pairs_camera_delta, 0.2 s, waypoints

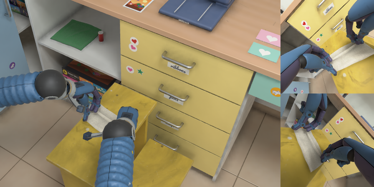R -48 125 1132, 2 48 88, 19 -86 47, 0, tips 15 40 143, 23 46 142, 6 46 143, -10 36 58. L -175 66 1162, 6 70 71, -53 63 -57, 31, tips 15 -17 145, 24 -64 142, 7 -63 143, -9 -31 71. Camera 1448, 3 -67 -74

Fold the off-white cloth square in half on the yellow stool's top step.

R: position x=+0 y=+0 z=+0 rotation rx=-0.9 ry=+0.0 rz=+0.1 grip=+1 thumb thumb_x=+1 thumb_y=+16 thumb_z=-3 index index_x=-2 index_y=-7 index_z=-4 middle middle_x=+0 middle_y=-9 middle_z=-5 ring ring_x=+0 ring_y=-1 ring_z=+0 | L: position x=+4 y=-6 z=+3 rotation rx=+1.9 ry=+1.6 rz=+7.0 grip=-13 thumb thumb_x=+0 thumb_y=-8 thumb_z=+0 index index_x=+0 index_y=+5 index_z=+0 middle middle_x=+0 middle_y=+5 middle_z=+0 ring ring_x=+0 ring_y=+1 ring_z=-1
